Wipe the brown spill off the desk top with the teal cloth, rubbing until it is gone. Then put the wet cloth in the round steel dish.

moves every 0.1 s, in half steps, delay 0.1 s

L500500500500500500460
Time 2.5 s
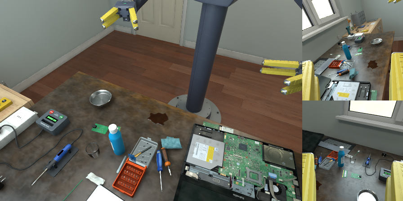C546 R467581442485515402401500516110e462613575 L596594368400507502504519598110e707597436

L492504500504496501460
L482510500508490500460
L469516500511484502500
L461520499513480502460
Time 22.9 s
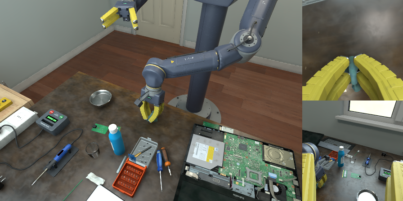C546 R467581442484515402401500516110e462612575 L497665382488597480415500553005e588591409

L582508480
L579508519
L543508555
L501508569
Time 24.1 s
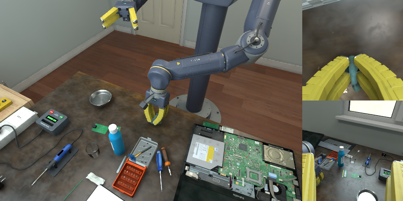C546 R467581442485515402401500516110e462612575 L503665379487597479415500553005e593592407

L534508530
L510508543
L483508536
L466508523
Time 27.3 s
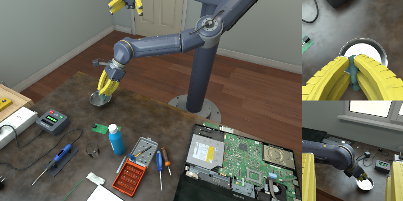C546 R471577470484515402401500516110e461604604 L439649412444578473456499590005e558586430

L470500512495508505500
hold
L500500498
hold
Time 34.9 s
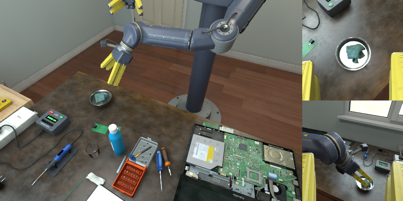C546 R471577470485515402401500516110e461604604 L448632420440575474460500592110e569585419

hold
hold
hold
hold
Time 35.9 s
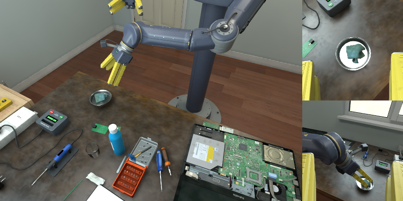C546 R471577470485515402401500516110e461604604 L448632420440575474460500592110e569585419

done
